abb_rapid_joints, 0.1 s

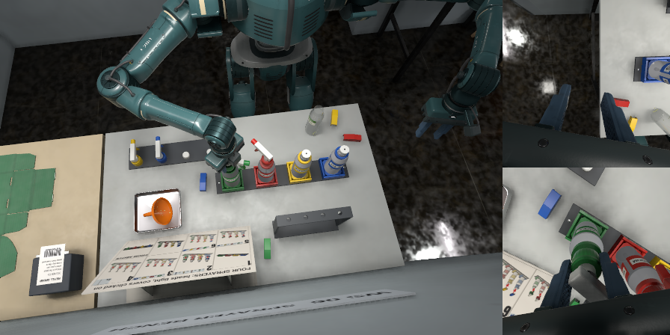R joints 74 50 -78 111 -99 93 -165, 425 -209 187, -1 0 -100, -70 72 0, 35. L joints 105 76 -103 109 -89 83 18, 434 374 254, 14 -4 -99, -26 -97 0, 40. Torso joints 441. Base. Camera 749 -167 1021, -34 3 -94, 13 99 -1
T_ROB_R: MoveAbsJ [74.0,50.5,-78.1,110.9,-99.4,93.4,-164.9], vmax, fine, tool0;
T_ROB_R: g_MoveTo 34.5;
T_ROB_L: MoveAbsJ [104.8,76.1,-102.7,108.7,-88.5,82.8,17.6], vmax, fine, tool0;
T_ROB_L: g_MoveTo 40.3;
Set_torso [441.3];
Set_base [0.0,0.0,0.0];

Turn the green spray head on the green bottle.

T_ROB_R: MoveAbsJ [73.4,50.4,-77.6,110.8,-99.8,93.4,-156.1], vmax, fine, tool0;
T_ROB_R: g_MoveTo 0.0;
T_ROB_L: MoveAbsJ [104.8,76.0,-102.7,108.6,-88.5,82.8,17.6], vmax, fine, tool0;
Set_base [-0.2,-0.3,0.0];
